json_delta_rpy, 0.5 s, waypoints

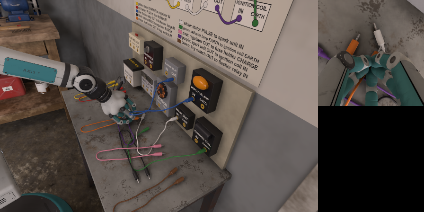R 603 -196 27, 57 -21 -79, -57 -80 -19, 6, tips 0 -10 145, 10 -3 145, 4 8 145, -8 12 145, -11 -4 145. Base. Camera 216 -711 553, 59 55 -59, 71 -70 5

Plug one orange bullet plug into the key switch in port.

{"arm": {"position": {"x": 0.1, "y": -0.2, "z": 2.6}, "grip": 0.00, "thumb": {"thumb_x": 0.0, "thumb_y": 7.0, "thumb_z": -3.9}, "index": {"index_x": -9.8, "index_y": 2.9, "index_z": -5.9}, "middle": {"middle_x": -4.1, "middle_y": -8.2, "middle_z": -5.8}, "ring": {"ring_x": 4.0, "ring_y": -8.0, "ring_z": -5.0}, "little": {"little_x": 9.1, "little_y": 3.0, "little_z": -6.0}}, "base": {"forward": -0.1, "left": 0.0, "turn_left": 0.0}}
